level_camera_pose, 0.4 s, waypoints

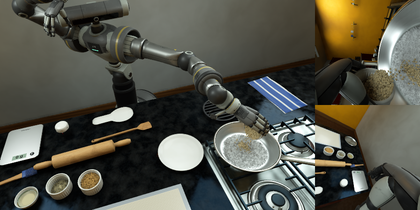R -432 349 931, 0 100 0, -49 0 -87, 81, tips 13 -10 103, 18 89 104, 3 89 105, -11 90 102, -24 88 86. L 346 657 605, 67 73 12, -40 22 89, 81, tips 14 13 102, 18 -83 104, 4 -81 106, -10 -77 103, -23 -73 92. Camera 809, -4 65 76, 100 6 0
R392587483500600500451500413081t500500500i500500500m500500500r500500500l500500500 L586664401567573512460522589081t500500500i500500500m500500500r500500500l500500500

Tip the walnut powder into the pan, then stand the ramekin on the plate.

L584661399581556518467517593067t495478503i499526501m500524497r500502500
